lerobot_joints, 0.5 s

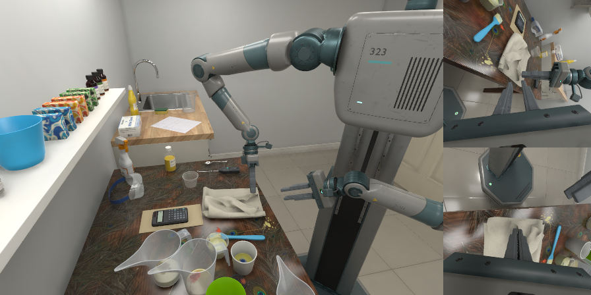R joints -8 82 -90 125 -47 -35 2, 93 -387 853, 29 27 -92, 76 51 39, 2. L joints -1 15 -82 115 10 -43 69, 110 -234 912, 0 -85 -53, -17 -52 83, 24. Torso joints 932. Camera 862 -38 1508, -73 -50 -46, -56 83 0
{"right_j1.pos": -8.5, "right_j2.pos": 82.2, "right_j3.pos": -89.9, "right_j4.pos": 125.1, "right_j5.pos": -47.4, "right_j6.pos": -35.1, "right_j7.pos": 2.1, "right_grip.pos": 1, "left_j1.pos": -1.4, "left_j2.pos": 15.2, "left_j3.pos": -82.0, "left_j4.pos": 115.1, "left_j5.pos": 10.4, "left_j6.pos": -42.5, "left_j7.pos": 69.1, "left_grip.pos": 19, "t1.pos": 931.5}

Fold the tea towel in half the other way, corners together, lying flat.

{"right_j1.pos": -16.6, "right_j2.pos": 80.5, "right_j3.pos": -90.8, "right_j4.pos": 107.7, "right_j5.pos": -103.4, "right_j6.pos": -42.7, "right_j7.pos": 51.1, "right_grip.pos": 3, "left_j1.pos": -1.4, "left_j2.pos": 15.2, "left_j3.pos": -82.0, "left_j4.pos": 115.1, "left_j5.pos": 10.4, "left_j6.pos": -42.5, "left_j7.pos": 69.1, "left_grip.pos": 19, "t1.pos": 931.5}
